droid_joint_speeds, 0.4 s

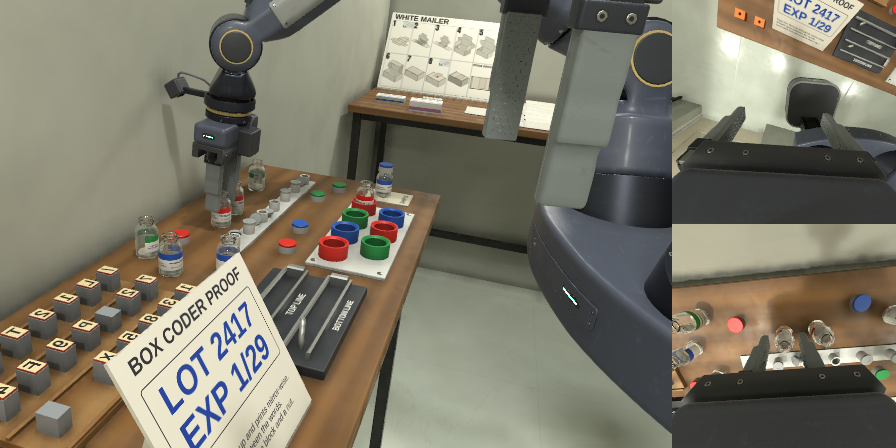R joints -4 57 -8 73 -21 47 27, 601 -203 45, 8 -2 -100, -24 -97 0, 42. L joints -19 -6 -19 113 -23 74 7, 329 292 282, 0 0 -100, 0 -100 0, 110. Torso joints 530. Camera 425 597 353, 0 -92 -38, -100 -4 9

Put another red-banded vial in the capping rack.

[0.01, 0.03, 0.00, -0.01, 0.00, -0.02, 0.00, 0.62, 0.00, 0.00, 0.00, 0.00, 0.00, 0.00, 0.00, 0.00, 0.000]
